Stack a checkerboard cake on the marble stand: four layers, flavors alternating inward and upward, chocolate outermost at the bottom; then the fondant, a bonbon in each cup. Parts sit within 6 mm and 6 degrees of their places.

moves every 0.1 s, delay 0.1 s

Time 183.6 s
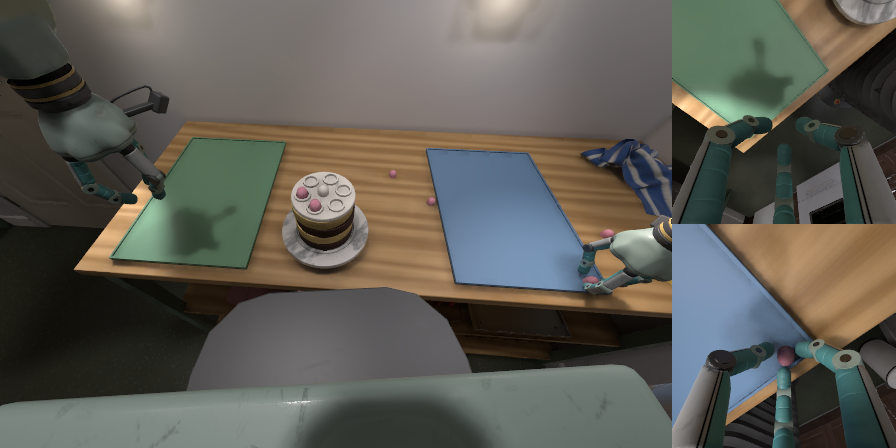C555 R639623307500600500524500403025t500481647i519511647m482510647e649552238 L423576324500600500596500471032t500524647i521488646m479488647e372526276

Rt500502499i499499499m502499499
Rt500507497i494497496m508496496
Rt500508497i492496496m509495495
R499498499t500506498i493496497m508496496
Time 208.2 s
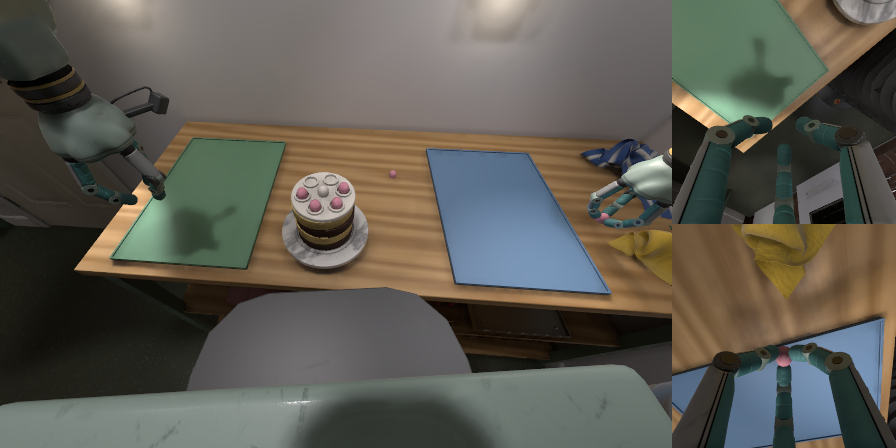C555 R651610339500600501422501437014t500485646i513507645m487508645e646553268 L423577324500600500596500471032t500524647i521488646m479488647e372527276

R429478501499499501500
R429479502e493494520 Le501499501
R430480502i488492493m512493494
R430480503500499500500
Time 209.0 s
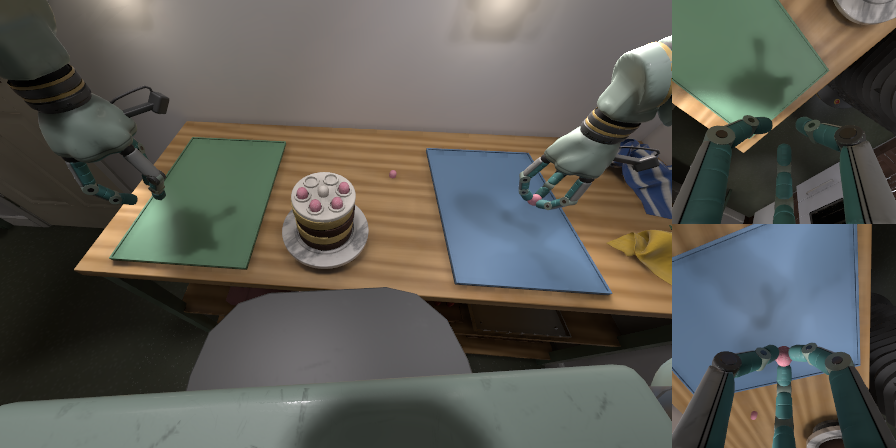C555 R605596341501600500424501436014t500485646i513508645m487508646e641550281 L423577324500600500596500471032t500524647i521488646m479488647e372526276

R428479502500499501500
R430480502500499501500
R430480502
R431480502500499501500
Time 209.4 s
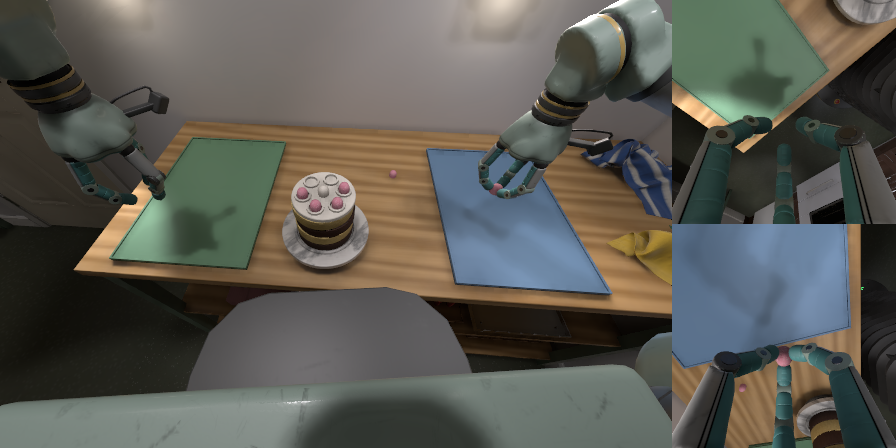C555 R581590341501600500424501434014t500485646i513508645m487508646e632547296 L423577324500600500596500471032t500524647i521488646m479488647e372526276

R431480501
R431479502500498500500
R431479502
R429479503
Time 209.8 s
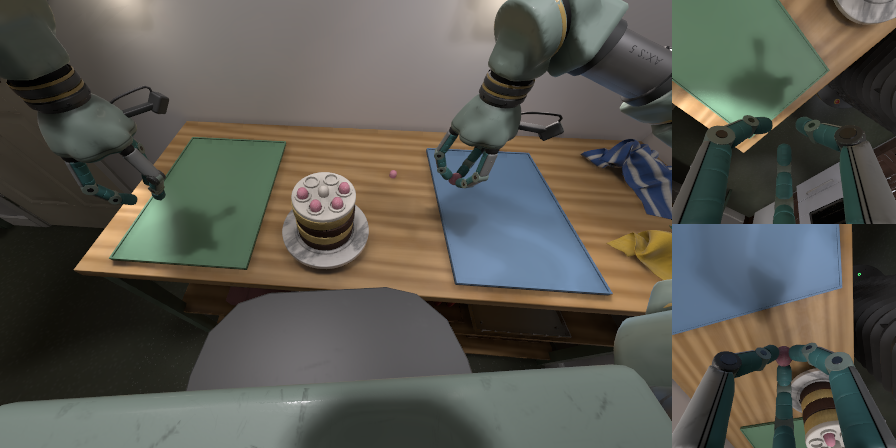C555 R559583342500600500425500434014t500485646i513508645m487508646e618544311 L423577324500600500596500471032t500524647i521488646m479488647e372526275

R429479503500499501500
R428479503
R428481502500499501500m510493494
R427484502
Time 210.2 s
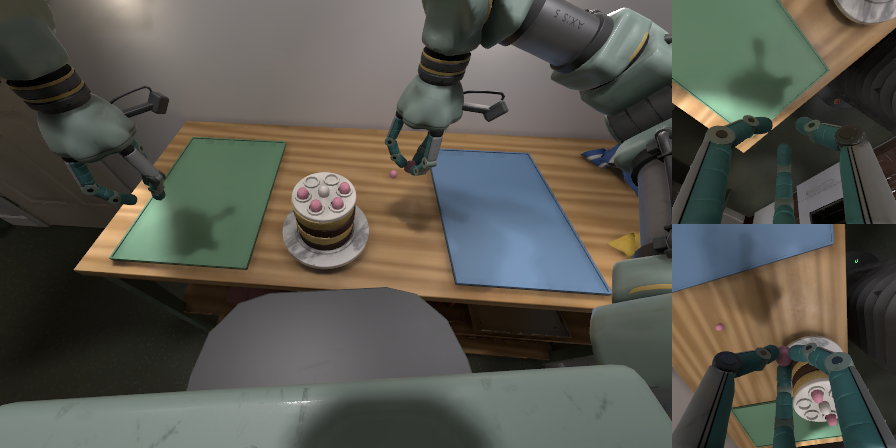C555 R532576343500600500426500432014t500485646i513508645m487508646e593537325 L423577324500600500596500471032t500524647i521488646m479488647e372526275

R428489502500499500500
R432500501
R441512500
R460522499501499501500
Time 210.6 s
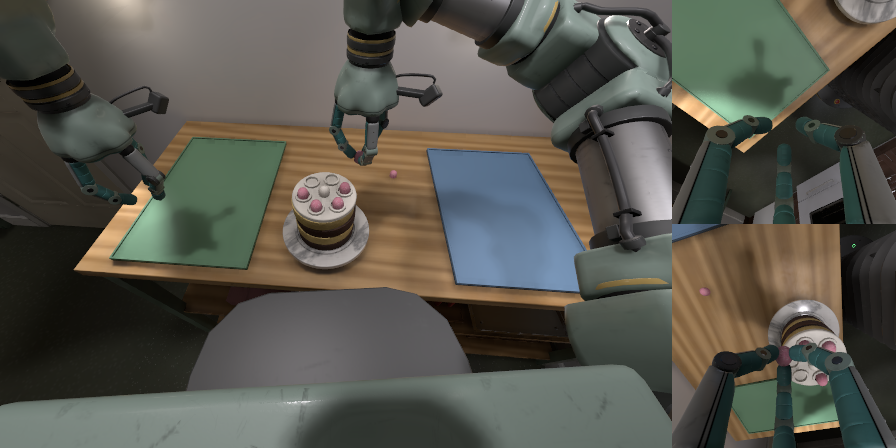C555 R511573344501600500427500432014t500485646i513508645m487508646e576535330 L423577323500600500596500471032t500524647i521488646m479488647e373526275

R479526500
R494522499
R499514499
R501507498
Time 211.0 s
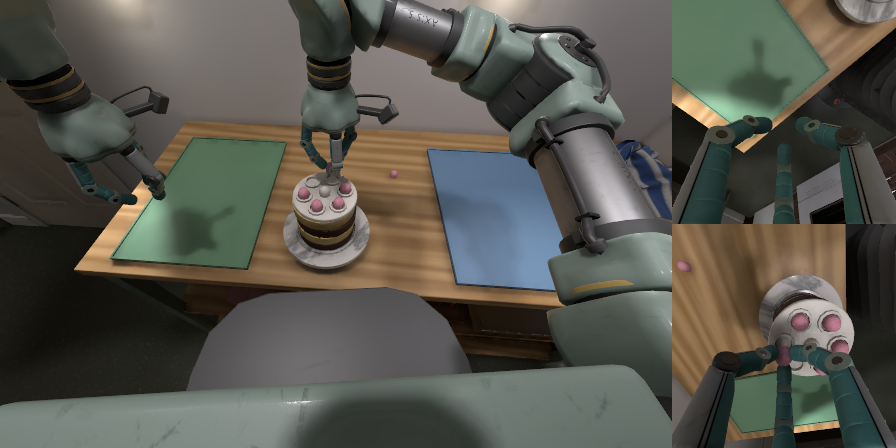C555 R501581344500600500427500431014t500485646i513508645m487508646e568540332 L423577323500600500596500471032t500524647i521488646m479488647e373526275

hold
hold
hold
hold
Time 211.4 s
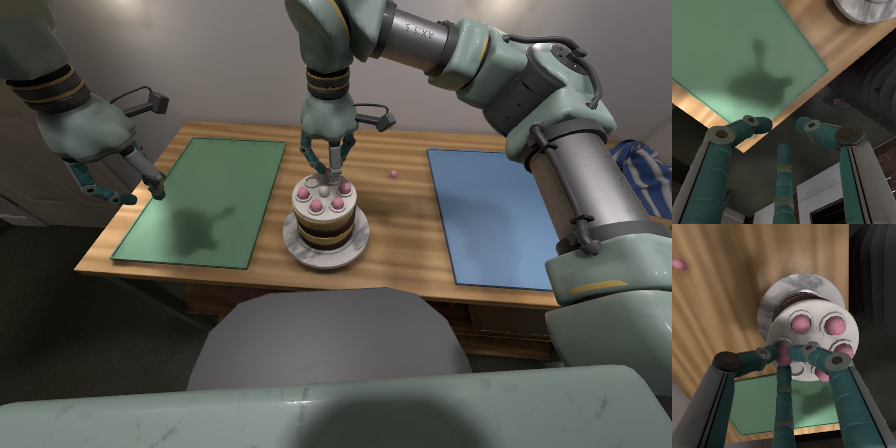C555 R500583344500600500427500431014t500485646i513508645m487508646e567542333 L423577323500600500596500471032t500524647i521488646m479488647e373526275

hold
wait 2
R503499499
Ri490492494m509493495
hold
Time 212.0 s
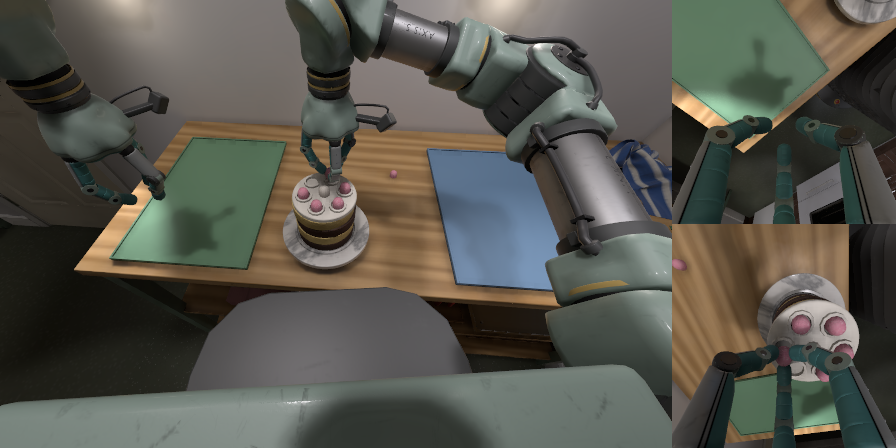C555 R501583344500600500427500431014t500485646i513507645m487508646e568542332 L423577323500600500596500471032t500524647i521488646m479488647e373526275

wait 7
R501499498
R501502498
R502504498
R502506499
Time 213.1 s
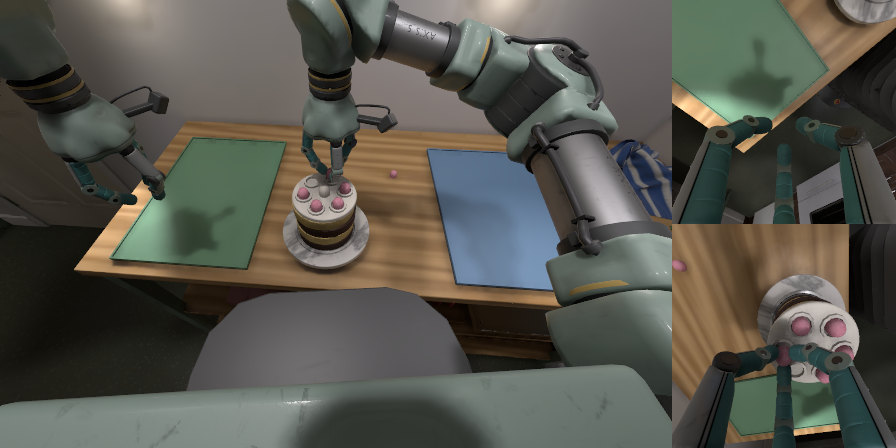C555 R501583343500600500427500431014t500485646i513507645m487508646e568542333 L423577323500600500596500471032t500524647i521488646m479488647e373526275

R501506499
R501505499
R501504499
R501503499
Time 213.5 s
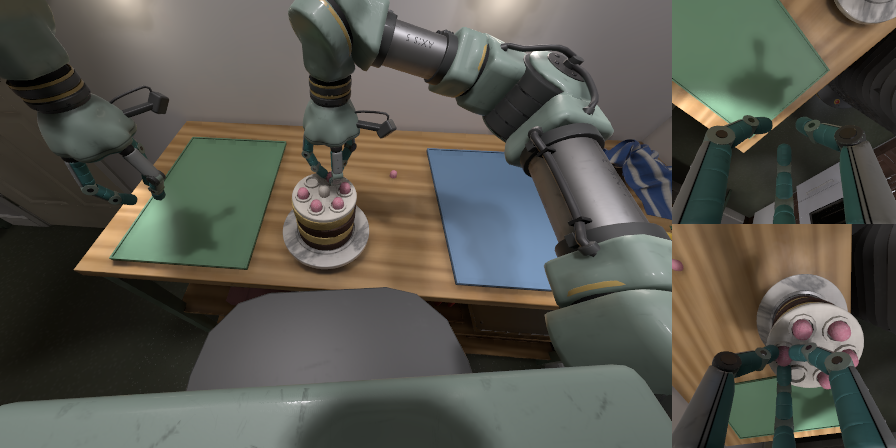C555 R501586343500600500427500431014t500485646i513507645m487508646e568544333 L423577323500600500596500471032t500524647i521488646m479488647e373526275

hold
R501499499
Ri489493494m509492495
hold
hold
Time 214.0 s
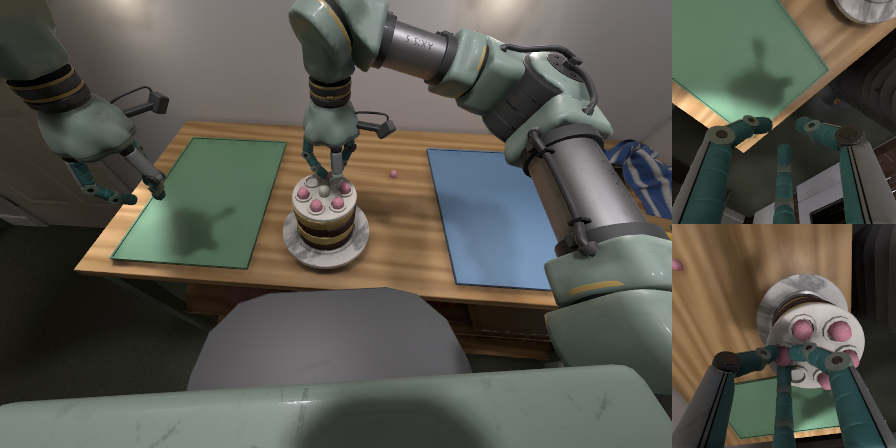C555 R501586344500600500427500431014t500485646i513507645m486508646e568544333 L423577324500600500596500471032t500524647i521488646m479488647e373526275

hold
hold
R502498499t500507497i492495496m506494497
Rt500502499i498498499m502498499
R502497500t500499500i501500500m499500500
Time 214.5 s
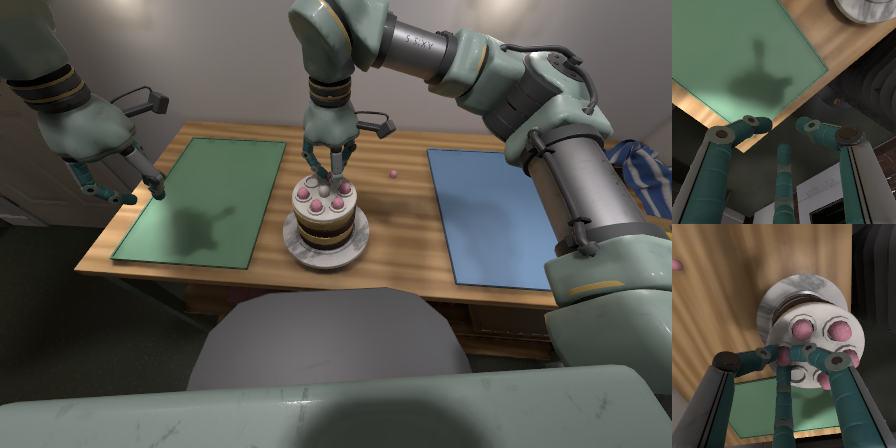C555 R501586344500600500427500431015t500485646i513508646m486508646e568544333 L423577324500600500596500471032t500524647i521488646m479488647e373526275

R501496499t500498500i502501500m498501500
R501491500t500497500i503502500m497502500
R502484500t500497500i503502500
R506471504t500497500i503502500m497502500
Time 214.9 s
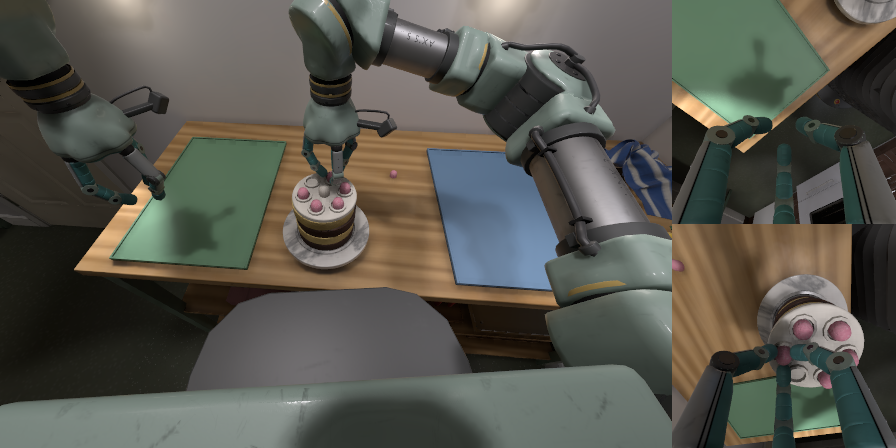C555 R501585344500600500427500431019t500482646i515509646m484509646e568543333 L423577323500600500596500471032t500524647i521488646m479488647e373526275

R511462510t500497500i503502500
R524470523
R535487534i502501501
R543507542
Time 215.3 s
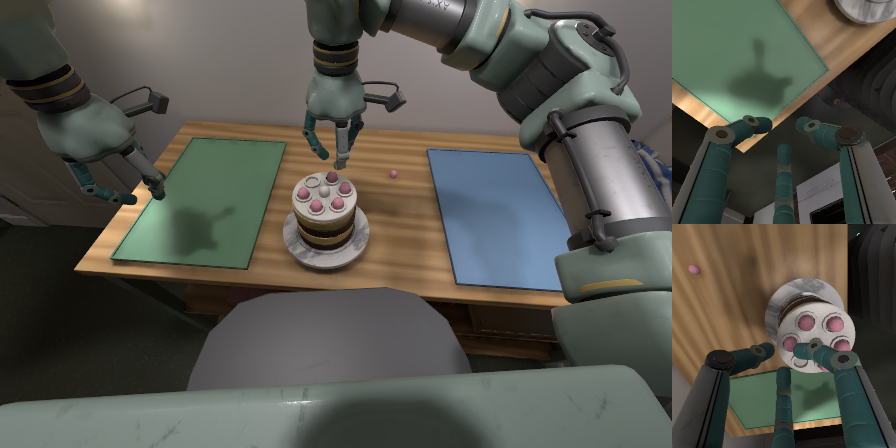C555 R505574348500600500427500431027t500479646i518511646m481511646e572534331 L423577324500600500596500471032t500524647i521488646m479488647e373526275

R545518544t500499500
R545526543500499500500
R546530542
R545532542
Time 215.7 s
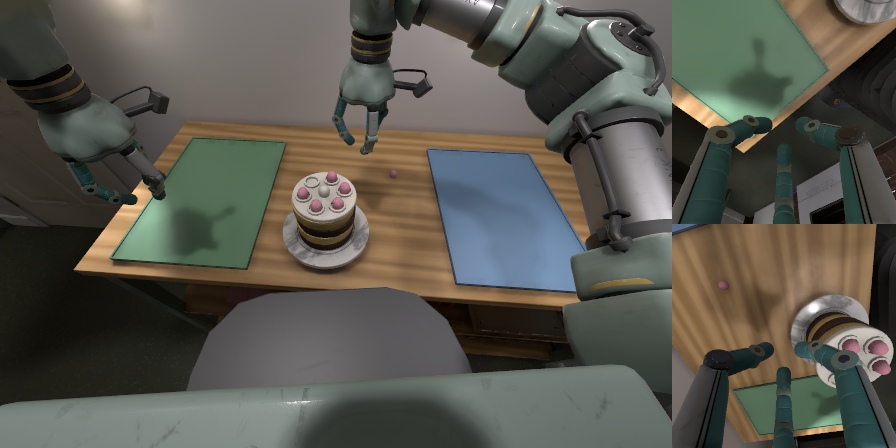C555 R517579361500600500428500431028t500478646i519511647m481511646e578536330 L423577324500600500596500471032t500524647i521488646m479488647e372526275

R544535541
R543539540
R541544538
R538547535
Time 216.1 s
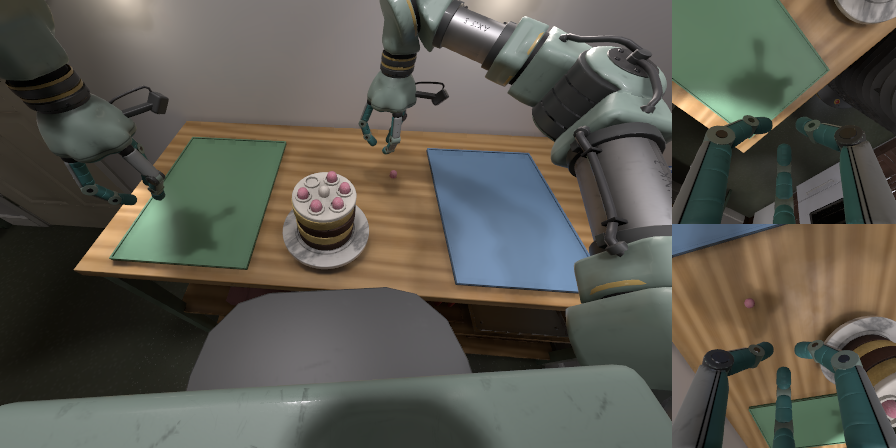C555 R531591376500600499428499431028t500478646i519511647m481511646e584542329 L423577323500600500596500471032t500524647i521488646m479488647e372526275

R533547530
R525544523
R518540515
R510531508
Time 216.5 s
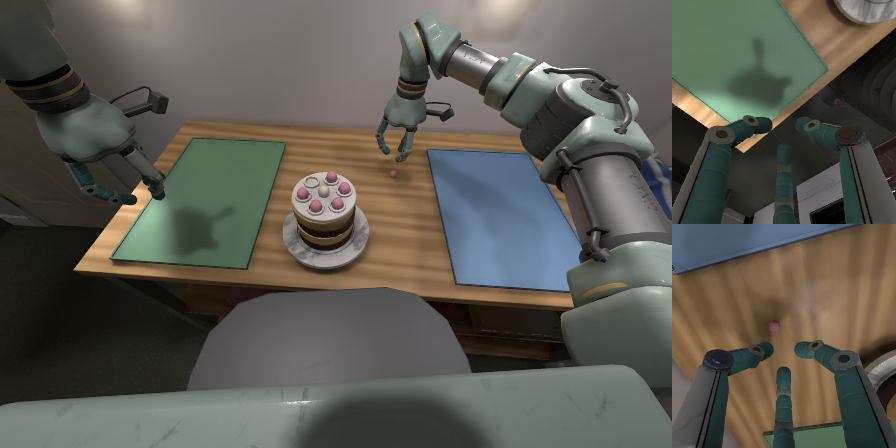C555 R543608387500600499428499431028t500478646i519511647m481511646e584553330 L423577323500600500596500471032t500524647i521488646m479488647e372526275

R505522503
R502512500
hold
hold
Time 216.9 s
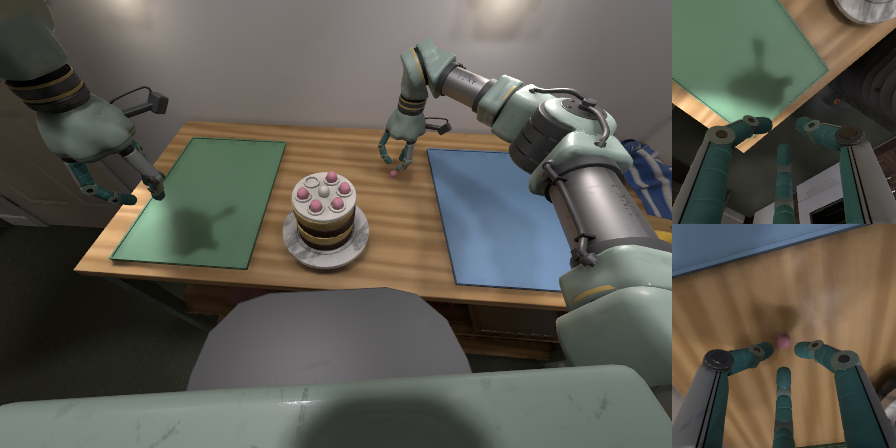C555 R545616389500600500428500431028t500478646i519511647m481511646e584556330 L423577323500600500596500471032t500524647i521488646m479488647e372526275

hold
hold
R501504499t500493500i506503500m494504500
R501511499
R502519499
